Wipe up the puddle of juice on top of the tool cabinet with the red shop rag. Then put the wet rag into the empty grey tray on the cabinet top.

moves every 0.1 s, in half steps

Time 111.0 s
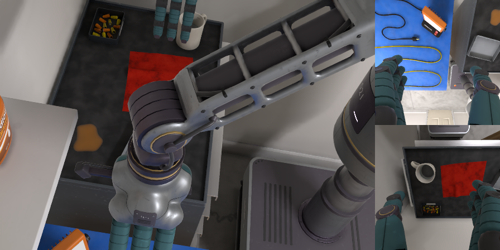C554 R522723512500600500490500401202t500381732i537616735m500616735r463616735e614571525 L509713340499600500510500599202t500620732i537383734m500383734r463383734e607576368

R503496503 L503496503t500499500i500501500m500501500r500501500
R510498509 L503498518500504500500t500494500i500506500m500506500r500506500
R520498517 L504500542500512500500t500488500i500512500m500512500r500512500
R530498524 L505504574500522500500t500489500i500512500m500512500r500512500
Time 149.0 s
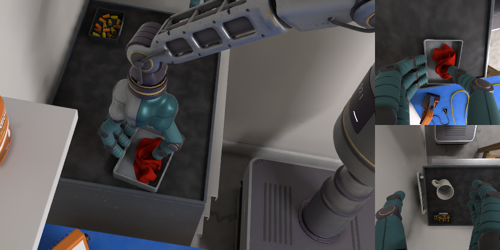C554 R545723531500600500490500401202t500381732i537616735m500616735r463616735e629561537 L505753412500600500595500468064t500547732i537455735m500455734r463455735e587596384

L502418499
L503402501e524464490
L502394499
L502398499
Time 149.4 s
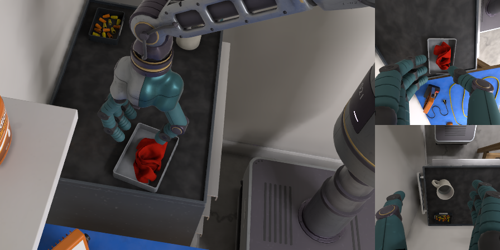C554 R546723531500600500489500401202t500381732i537616735m500616735r463616735e629560537 L505734412499600500595501468064t500547732i537455735m500455734r463455735e594586382

L500416500
L500438500
L502468499
hold
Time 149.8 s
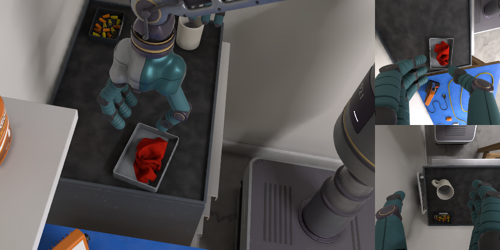C554 R545723531500600500490500401202t500381732i537616735m500616735r463616735e629561537 L505723412499600500595501468064t500547732i537455735m500455734r463455735e598580382

hold
hold
hold
hold
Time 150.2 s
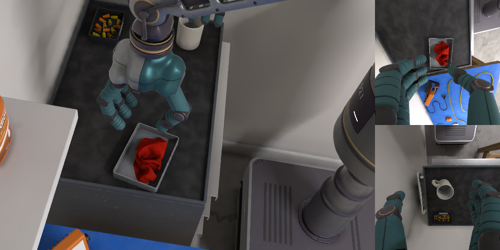C554 R545723531500600500490500401202t500381732i537616735m500616735r463616735e629560537 L505723412500600500595500468064t500547732i537455735m500455734r463455735e598580382

hold
hold
hold
hold
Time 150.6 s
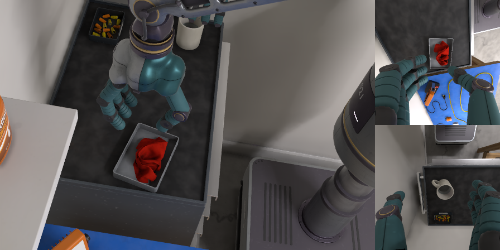C554 R545723531500600500490500401202t500381732i537616735m500616735r463616735e629560537 L505723412500600500595500468064t500547732i537455735m500455734r463455735e598580382

hold
hold
hold
hold
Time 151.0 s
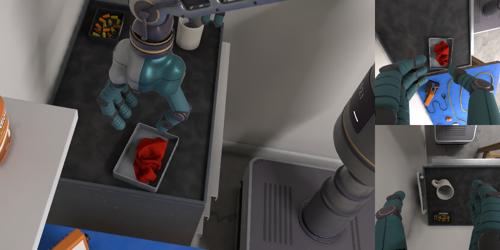C554 R545723531500600500490500401202t500381732i537616735m500616735r463616735e629560537 L505723412500600500595500468064t500547732i537455735m500455734r463455735e598580382

hold
hold
hold
hold
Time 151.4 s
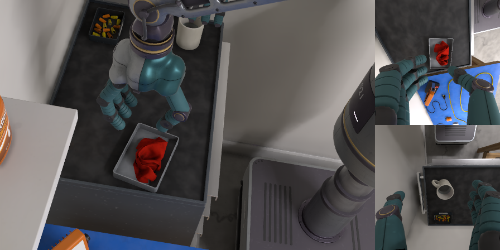C554 R545723531500600500490500401202t500381732i537616735m500616735r463616735e629560537 L505723412500600500595500468064t500547732i537455735m500455734r463455735e598580382

done
